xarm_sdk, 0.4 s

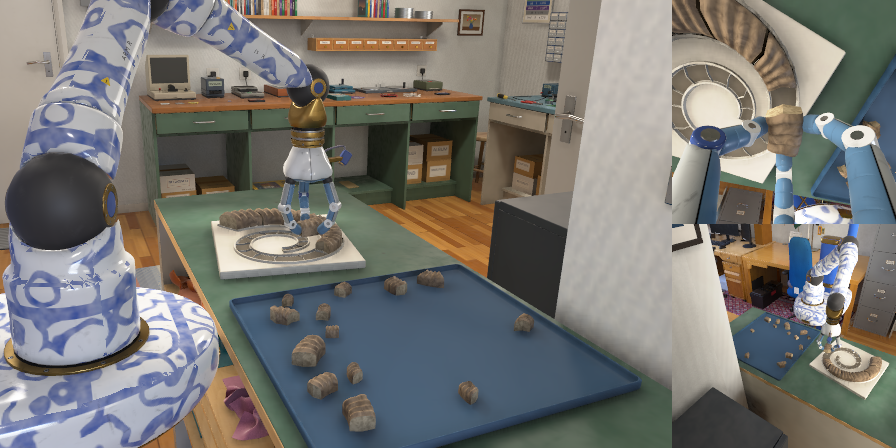R 471 300 83, 0 -1 -100, -23 -97 1, 34, tips 0 -25 147, 24 14 147, -19 11 146. Base. Camera 85 -689 441, 39 86 -32, 91 -40 2
arm.set_servo_cartesian([471.2, 300.0, 82.9, 179.5, 0.1, -13.3])
arm.set_gripper_position(203)
arm.move_thumb(0.0, -24.7, 146.5)
arm.move_index(24.1, 13.6, 146.8)
arm.move_middle(-19.5, 11.4, 146.0)
base.move(0.0, 0.0, 0.0)

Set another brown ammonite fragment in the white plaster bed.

arm.set_servo_cartesian([469.0, 300.0, 51.0, 180.0, 0.0, -15.7])
arm.set_gripper_position(115)
arm.move_thumb(1.0, -15.0, 143.1)
arm.move_index(11.1, 2.6, 139.8)
arm.move_middle(-13.5, 10.4, 143.0)
base.move(0.0, 0.1, 0.0)
